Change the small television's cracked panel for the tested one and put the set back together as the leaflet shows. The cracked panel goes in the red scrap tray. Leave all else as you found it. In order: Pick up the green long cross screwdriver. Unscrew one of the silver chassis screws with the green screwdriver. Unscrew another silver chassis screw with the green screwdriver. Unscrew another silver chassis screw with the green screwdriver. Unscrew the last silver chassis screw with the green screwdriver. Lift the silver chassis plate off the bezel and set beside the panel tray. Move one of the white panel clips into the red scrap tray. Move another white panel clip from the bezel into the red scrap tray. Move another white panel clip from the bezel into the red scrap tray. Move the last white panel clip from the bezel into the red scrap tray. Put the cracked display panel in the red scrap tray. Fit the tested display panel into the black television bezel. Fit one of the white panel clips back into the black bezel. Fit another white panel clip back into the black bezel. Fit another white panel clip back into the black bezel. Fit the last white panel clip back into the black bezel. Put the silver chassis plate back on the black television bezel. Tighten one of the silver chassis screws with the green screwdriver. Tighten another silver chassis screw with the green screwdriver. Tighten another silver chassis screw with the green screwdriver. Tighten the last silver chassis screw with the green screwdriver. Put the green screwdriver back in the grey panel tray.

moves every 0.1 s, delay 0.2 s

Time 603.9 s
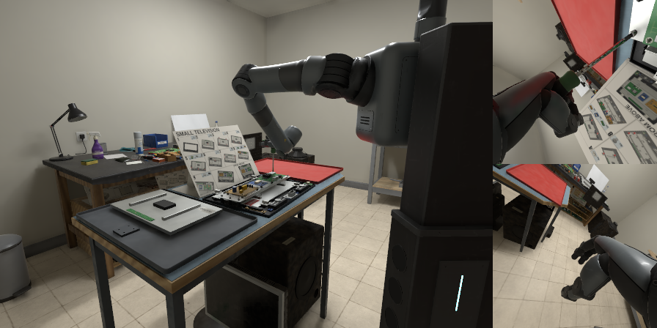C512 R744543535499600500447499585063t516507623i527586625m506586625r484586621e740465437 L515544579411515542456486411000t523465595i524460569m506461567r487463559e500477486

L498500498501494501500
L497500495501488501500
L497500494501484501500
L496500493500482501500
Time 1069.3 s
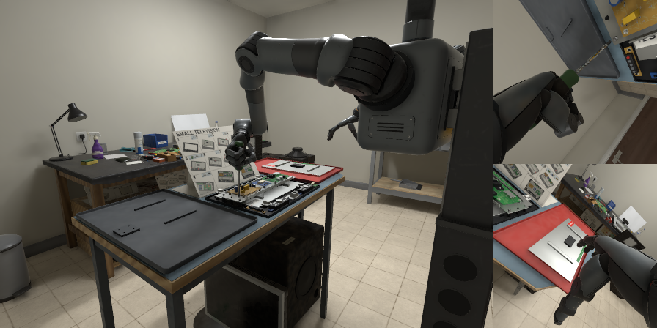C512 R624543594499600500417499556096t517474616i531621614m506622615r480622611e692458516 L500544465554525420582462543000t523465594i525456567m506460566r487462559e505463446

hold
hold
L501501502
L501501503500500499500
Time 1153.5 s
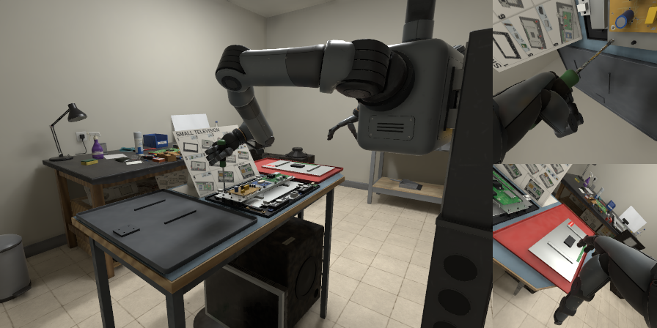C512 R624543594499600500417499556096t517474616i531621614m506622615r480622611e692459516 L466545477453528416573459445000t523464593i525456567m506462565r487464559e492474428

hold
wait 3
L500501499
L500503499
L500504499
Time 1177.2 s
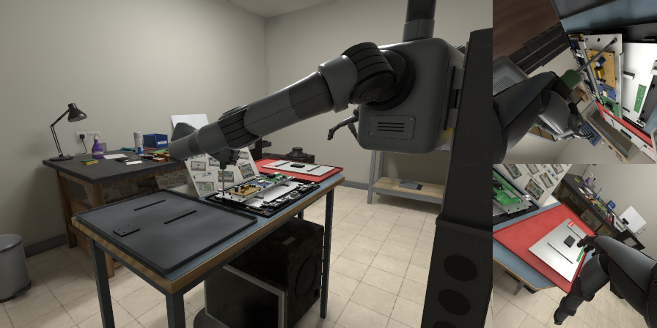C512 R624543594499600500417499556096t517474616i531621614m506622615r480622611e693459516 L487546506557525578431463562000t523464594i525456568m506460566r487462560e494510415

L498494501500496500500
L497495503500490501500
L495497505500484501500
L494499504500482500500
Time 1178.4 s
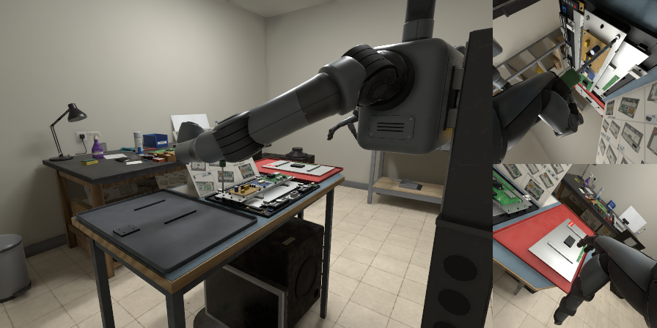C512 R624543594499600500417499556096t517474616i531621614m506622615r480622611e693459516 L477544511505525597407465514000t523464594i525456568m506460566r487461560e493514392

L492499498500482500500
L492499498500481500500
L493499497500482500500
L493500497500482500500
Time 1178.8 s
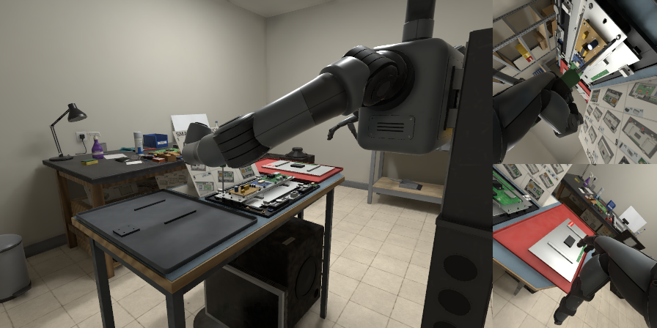C512 R624543594499600500417499556096t517474616i531621614m506622615r480622611e693459516 L472544510478525594407465488000t523464594i525456568m506460566r487461560e495514384

L493500497500482500500m500500498r500503498
L493500496500482500500m500500497r500504497
L493499496500481500500m500500496r500505496
L494500496500481500500m500499494
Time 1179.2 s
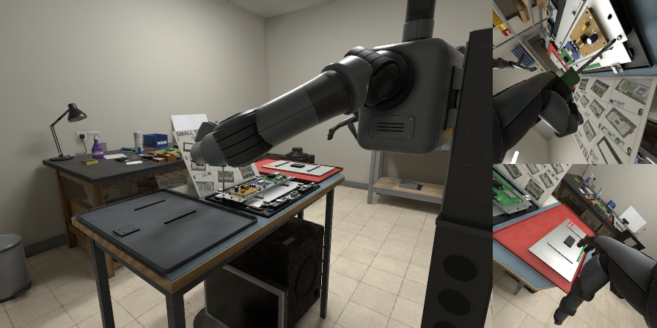C512 R624543594499600500417499556096t517474616i531621614m506622615r480622611e693459516 L468544509453525585414465463000t523464594i525456568m506460566r487461560e495512378

L495500497500483500500r500501497
L496499497500487500500r500498498
L496498497500490499500
L495499496500491499500
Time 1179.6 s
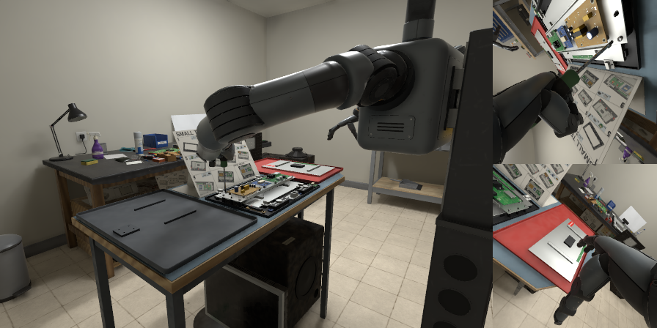C512 R624543594499600500417499556096t517474616i531621614m506622615r480622611e693459516 L465544506432524569428465440000t523465594i525456567m506461566r487465558e491498377

L494500495499492500500
L496501495499494500500m500499499r500497501
Lm500498498r500496502
Lm500497498r500495502
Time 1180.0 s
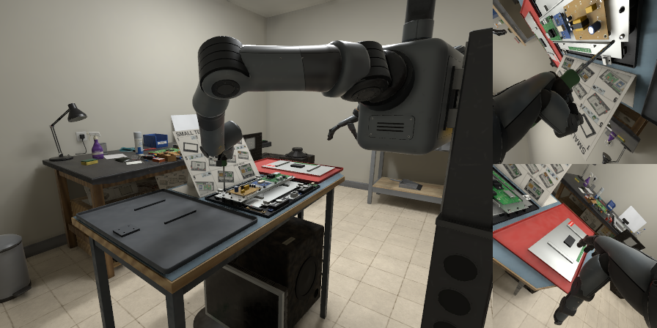C512 R624543595499600500417499556096t517474616i531621614m506622615r480622611e693459516 L462543505423524559437466431000t523465594i525456567m506461566r487464559e487479384

Lm500497497r500495501
L501500500499500500500m500498496r500498499
L499500498499494499500m500498494r500501498
L496500495500486499500
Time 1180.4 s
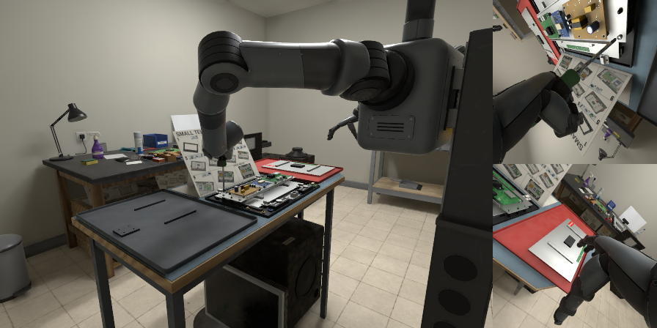C512 R624543594499600500417499556096t517474616i531621614m506622615r480622611e693459516 L462543504421524557438465429000t523464594i525456568m506459566r487460561e487478385

L495500493500482500500
L495500491500481501500m500500498r500503498
L496500491500481500500m500500497r500504497
L497500491499481500500m500499496r500504497
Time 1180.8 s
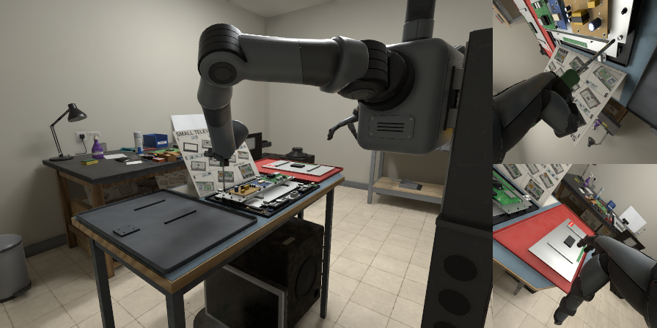C512 R624543594499600500417499556096t517474616i531621614m506622615r480622611e693459516 L460543501413525543451466420000t523464594i525456567m506460566r487461560e487473389

L498500491499481500500m500499495r500503497
L499500491500481500500m500498494r500500498
L500500492500481500500r500498499
L500499493500481500500
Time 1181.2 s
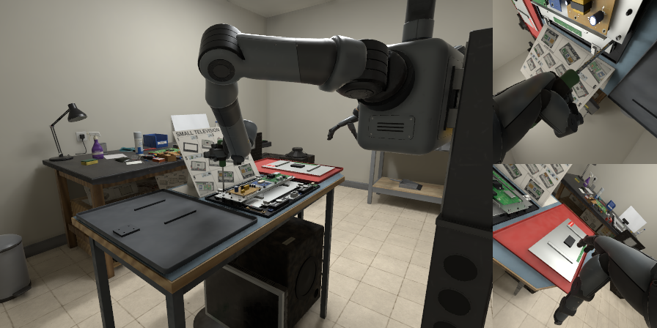C512 R624543594499600500417499556096t517474616i531621614m506622615r480622611e693459516 L458544496405525517475465410000t523464594i525456567m506460566r487465559e486472395

L500499492500481500500e500502519
L501500491500481500500e501503520
L501500491500481500500e501505519
L502499492500481500500e501506517
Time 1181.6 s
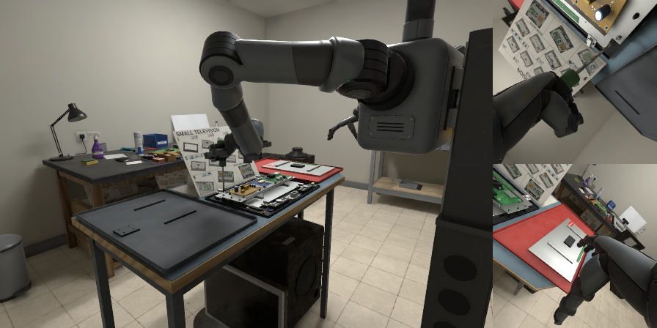C512 R624543594499600500417499556096t517474616i531621614m506622615r480622611e693459516 L458544492404525490501465406000t523465594i525456567m506460566r487464559e486473402

Re499499500 L502499493501481500500e502506519
L502500494500482500500
L503499495500482500500
L505501494500481500500
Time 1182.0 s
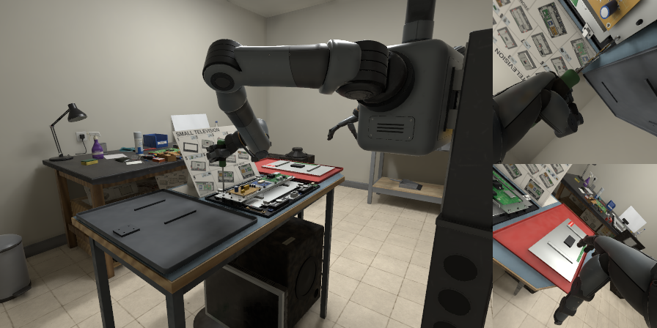C512 R624543594499600500417499556096t517474616i531621614m506622615r480622611e693459516 L458544486410525463527465410000t523465594i525456567m506460566r487463559e487476410

L506500493500481500500
L506500492500481500500
L505500492500481500500
L505501492500482500500
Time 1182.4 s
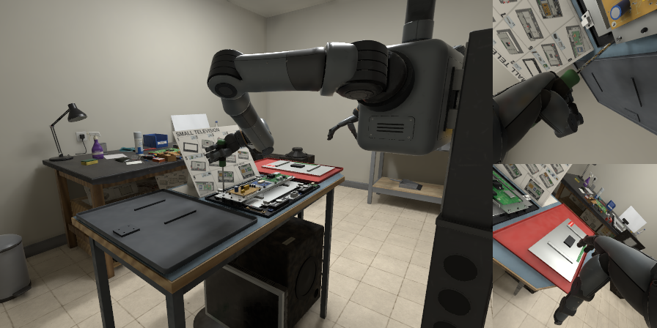C512 R624543594499600500417499556096t517474616i531621614m506622615r480622611e692459516 L461544483424525440551465421000t523465594i525456567m506460566r487463559e488480417

L505501494500484500500e505506514
L504500496500487500500
L504500496500490500500
L503500497500492500500e503499507
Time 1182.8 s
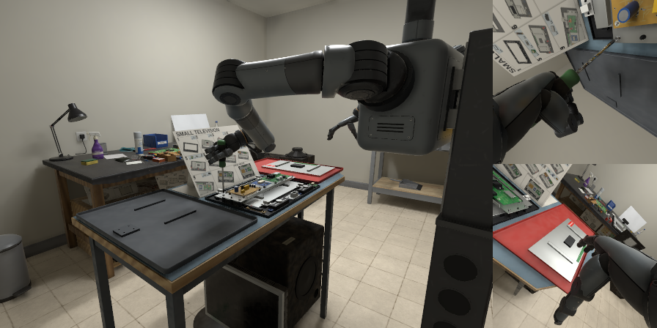C512 R624543594499600500417499556096t517474616i531621614m506622615r480622611e692458516 L464544479443525422570465438000t523465594i525456567m506460566r487463559e490483423

Re501503499 L502500498501495500500e502496505
hold
L500499500
hold
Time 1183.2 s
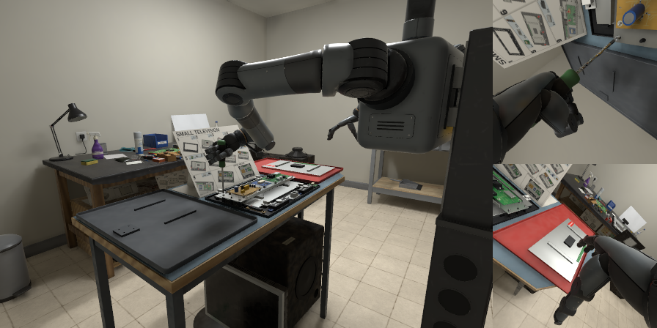C512 R624543594499600500417499556096t517474616i531621614m506622615r480622611e692458516 L466544477453525415577465447000t523465594i525456567m506460566r487463559e491483427

hold
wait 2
L499500499
hold
hold
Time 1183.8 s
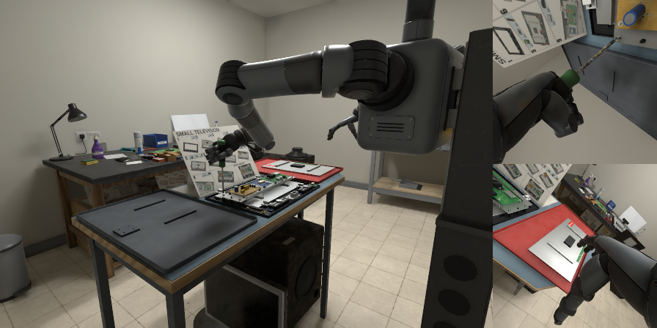C512 R624543594499600500417499556096t517474616i531621614m506622615r480622611e692459516 L465544478453525415577465447000t523464594i525456567m506461566r487463559e491483427

L500500500
hold
L501500500
L503501500500500501500e501498503
L503502500e502496506
L502502500e501495505
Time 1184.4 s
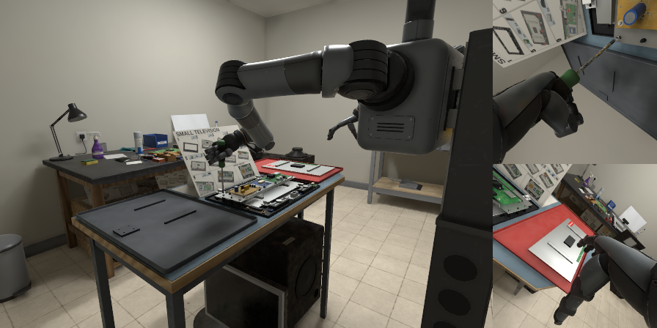C512 R624543594499600500417499556096t517474616i531621614m506622615r480622611e692459516 L465544477453525415577465447000t523465594i525456567m506461566r487463559e491483426

Re500501500 L501502500e502494504
L501502500e501495504
L500501501e501495504
Le501499501
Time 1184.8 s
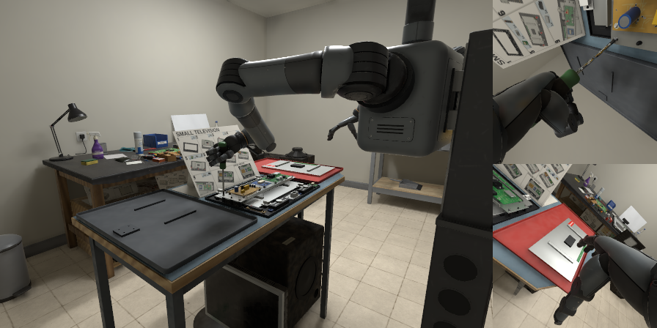C512 R624543594499600499417499556096t517474616i531621614m506622615r480622611e693459516 L466546477453524415577466447000t523465594i525456567m506460566r487463559e492482428

L500500500
hold
hold
L500501500
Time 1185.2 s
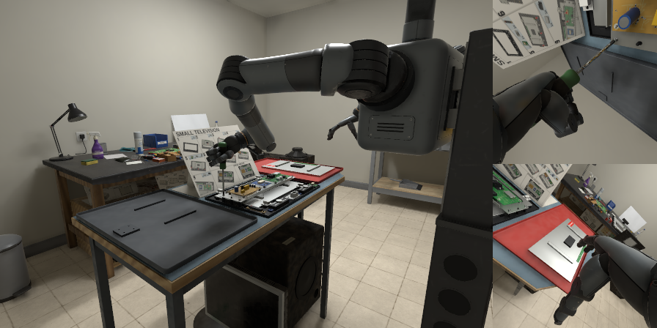C512 R624543594499600500417499556096t517474616i531621614m506622615r480622611e693459516 L466546477453524415577466447000t523465594i525456567m506461566r487463559e492480429

L500502500500501500500
L499503501500503500500
L498503502500505500500
L497502503500508500500
L497502503499509500500m500499499r500499501
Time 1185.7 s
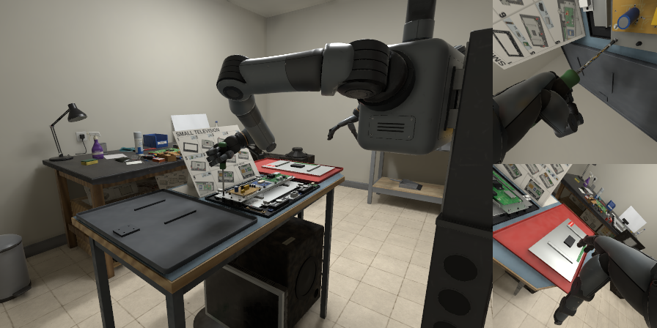C512 R624543594499600500417499556096t517474616i531621614m506622615r480622611e692459516 L466546478451525416576466445000t523465594i525456567m506461565r487463559e492480429

L497502503499510500500m500498499r500498501
L497502504500512500500m500497498r500497501
L496501506500515500500m500497497
L495501507499518500500m500497496r500497500
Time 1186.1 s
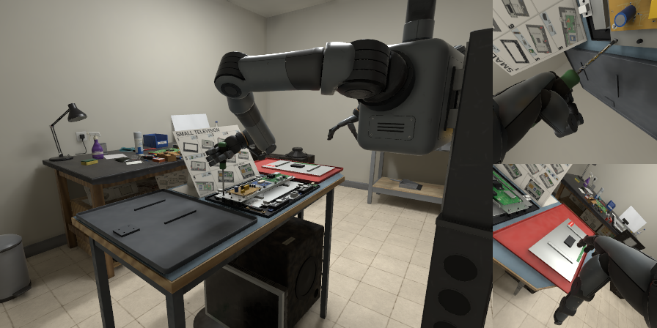C512 R624543594499600500417499556096t517474616i531621614m506622615r480622611e692459516 L464546479441525423569466436000t523465594i525456568m506460566r487463559e491478426

L495502508499520500500m500498495e497489489
L496502508500520500500
L497502508500520500500
L497502508500519500500
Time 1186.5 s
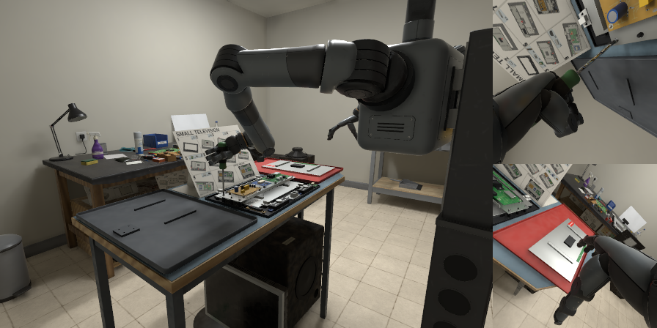C512 R624543594499600500417499556096t517474616i531621614m506622615r480622611e692459516 L461546482423524440551466421000t523464594i525456568m506460566r487462560e489475421

L497503508500519500500
L497503508500520499500
L498503508500520499500m500500497r500502499
L499502507500520500500e498493482
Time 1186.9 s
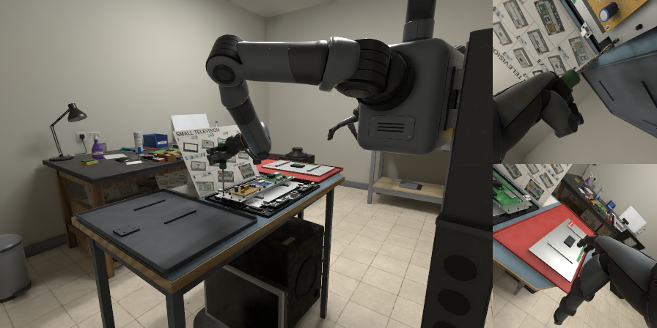C512 R624543594499600500417499556096t517474616i531621614m506622615r480622611e692459516 L459546487410524464527466410000t523464594i525456568m506460566r487461560e488471414

L500503508500520500500m500500495r500503498e498496481
L500502509500520500500m500499494e498504477
L500502508500520501500e498505477
L501501508500520501500r500500499e499502481
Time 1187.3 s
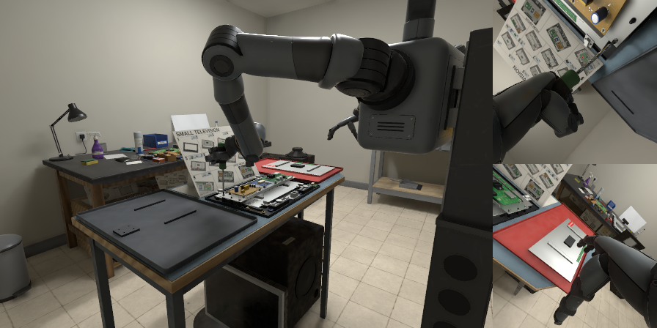C512 R624543594499600500417499556096t517474616i531621614m506622615r480622611e692458516 L458546492403525492499466406000t523465594i525457567m506460566r487463559e487469406

L501501509500520500500
L502501509500520500500
L504501508500520500500
L504502507501518500500
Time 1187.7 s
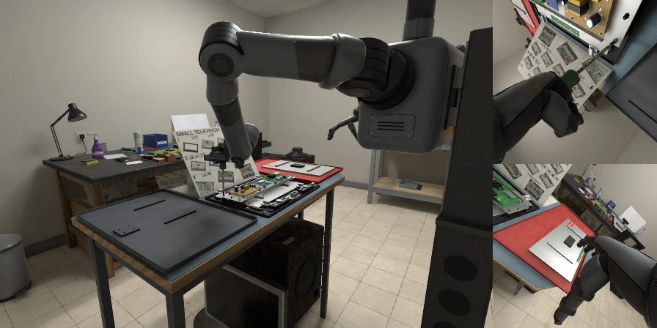C512 R624543594499600500417499556096t517474616i531621614m506622615r480622611e692458516 L458546497405525520472466410000t523465594i525457567m506461566r487464559e486470397

L502502504500511500500
hold
L500502500
hold
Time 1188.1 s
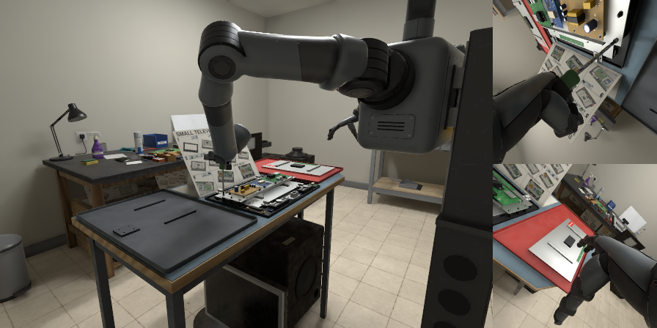C512 R624543594499600500417499556096t517474616i531621614m506622615r480622611e692458516 L460546501413525542452466419000t523465594i525457567m506461565r487464559e486471392

L501502500501502501500
L503501503501509501500
L505502506501515500500
L504502505500513500500
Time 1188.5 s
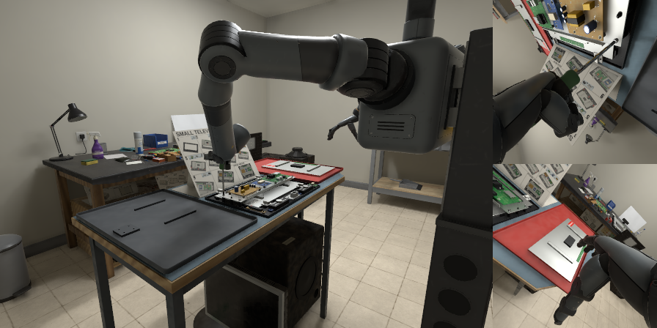C512 R624543594499600500417499556096t517474616i531621614m506622615r480622611e692458516 L460546501413524544450466420000t523465594i525457567m506461565r487464559e486472391

L503502503500509500500
L504502503500508500500
L504502502500508500500
L503503501501507500500
